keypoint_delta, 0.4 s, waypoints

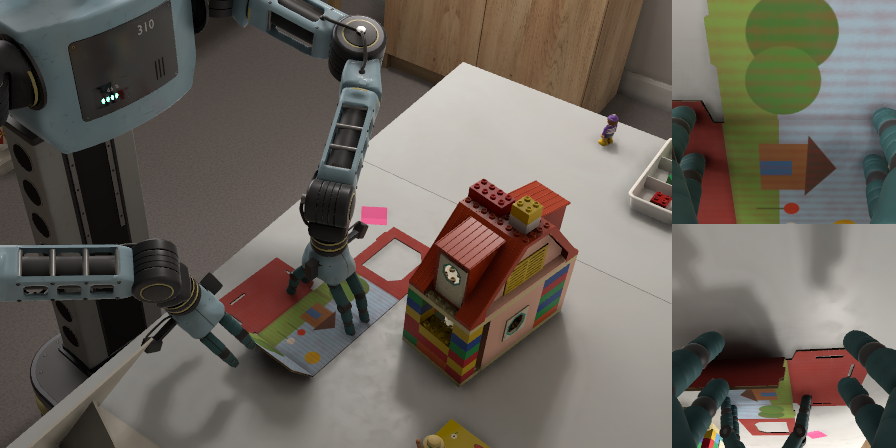R -149 1049 892, 32 91 28, -69 2 72, 78, tips 19 -47 131, 19 47 131, -19 47 131, -19 -49 130. L 17 1096 1008, 0 100 0, 75 0 -66, 112, tips 19 66 131, 19 -66 131, -19 -66 131, -19 67 131. Base. Camera 1111, 2 67 74, 100 -3 0

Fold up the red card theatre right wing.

R513510550533474474572478513t500500499i500500500m500500500r500503502 L499507499491500507507500494t499498502i500504502m500504501r500497502 B500500500
